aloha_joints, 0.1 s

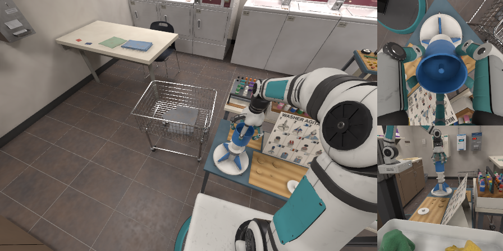R joints -8 12 115 0 53 26, 516 62 1044, 0 0 -100, 95 -32 0, 94, tips 0 -54 147, 53 -17 146, 33 46 147, -32 44 146, -51 -16 146. Torso joints 705. Base. Camera 14 208 1644, 59 17 -79, 28 -96 0
[-0.134, 0.215, 2.002, -0.001, 0.928, 0.460, 0.60, 0.000, -0.054, 0.147, 0.053, -0.017, 0.146, 0.033, 0.046, 0.147, -0.032, 0.044, 0.146, -0.051, -0.016, 0.146, 0.705, 0.000, 0.000, 0.000]

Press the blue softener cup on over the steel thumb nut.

[-0.134, 0.215, 2.001, -0.001, 0.929, 0.460, 0.65, 0.000, -0.058, 0.147, 0.056, -0.018, 0.146, 0.036, 0.048, 0.147, -0.034, 0.047, 0.146, -0.055, -0.018, 0.146, 0.705, 0.000, 0.000, 0.000]
